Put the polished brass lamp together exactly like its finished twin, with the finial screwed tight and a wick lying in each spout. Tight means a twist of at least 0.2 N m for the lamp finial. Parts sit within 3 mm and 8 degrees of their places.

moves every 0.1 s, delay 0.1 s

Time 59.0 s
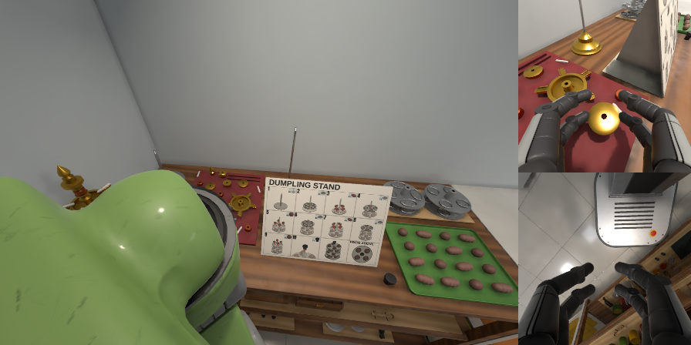C542 R560710222500600500436500577029t518477647i518523646m482523646r482477647e512632164 L472663371575558533540500408038t518527647i518473646m482470647r482530647e470629288 E550542

L519448530500506500500r500482495
L520448531501506499500m500518495
L522450531501505499500e493479532
L524451531501505499500m500519495r500481495e495480534
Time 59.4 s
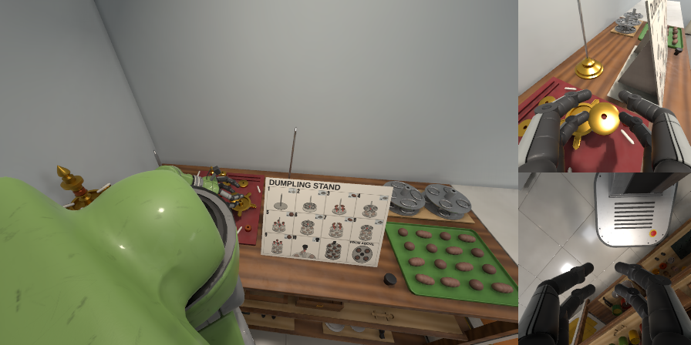C542 R560710222500600500436500577029t518477647i518523646m482523646r482477647e512632164 L480642383577558526532500405038t518527647i518473646m482470647r482530647e466620299 E550542

L527452531501504499500m500520495e498480535
L529453531501503499500r500480494
L530454531501502499500m500521494
L532454529501502499500r500479494
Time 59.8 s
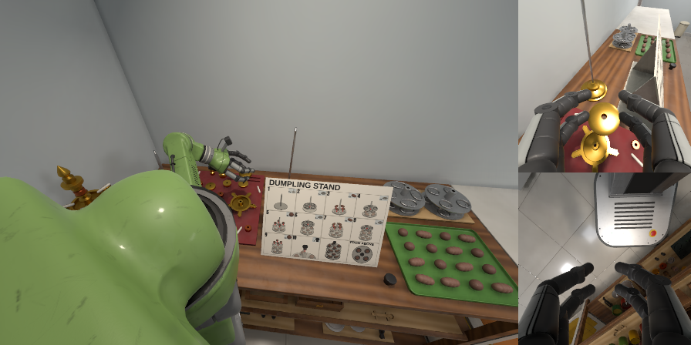C542 R560711222500600500436500577029t518477647i518523646m482523646r482477647e512632164 L491623396580557521525500403038t518527647i518473646m482470647r482530647e465611314 E550542

L534454527500502499500m500522494
L535454526500502500500
L534455525501502500500m500523493r500478493
L532458522501502501500
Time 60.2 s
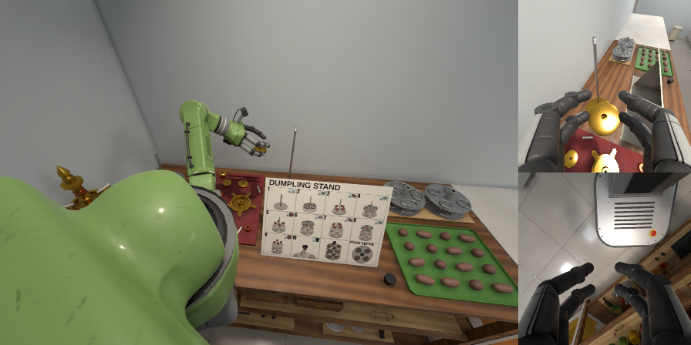C542 R560711222500600500436500577029t518477647i518523646m482523646r482477647e512632164 L505604408581556517521499402038t518527647i518473646m482470647r482530647e468598328 E550542

L528463518501502501500m500524493r500477493
L522471513
L516480508501501500500m500525493r500476493
L509488504
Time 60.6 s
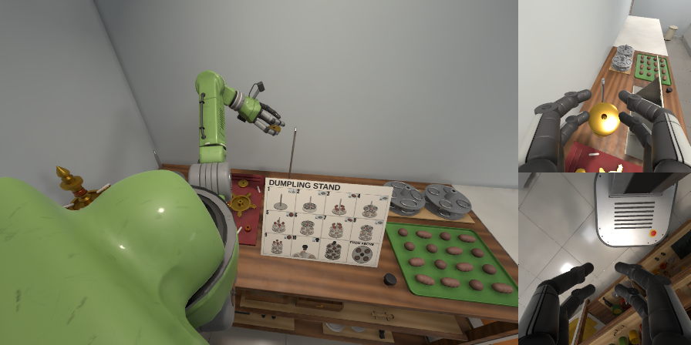C542 R560711221500600500436500577029t518477647i518523646m482523646r482477647e512632163 L517589416581557514517499402038t518527647i518473646m482470647r482530647e473585338 E550542

Lm500526492r500476492
L500498499r500475492
Lm500527492
Lr500474492
hold
